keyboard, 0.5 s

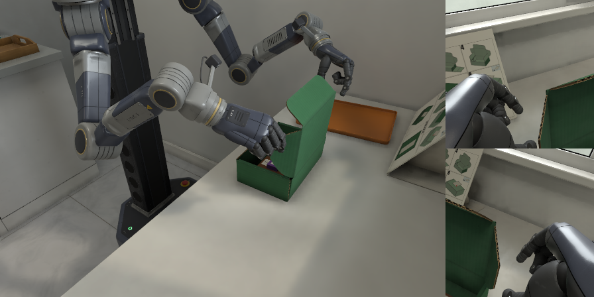R 80 379 544, 40 88 27, 84 -23 -49, 24, tips 15 19 124, 15 74 125, 6 43 74, -10 40 66, -21 39 60. L 288 373 792, -17 81 -56, -74 27 61, 24, tips 15 -20 124, 15 -74 125, 7 -44 74, -10 -40 66, -21 -39 60. Base. Camera 565, -2 57 82, 100 4 0

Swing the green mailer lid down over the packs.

R> d29 r9 s10 k2 q2 l6 L> d6 r4 s5 l6
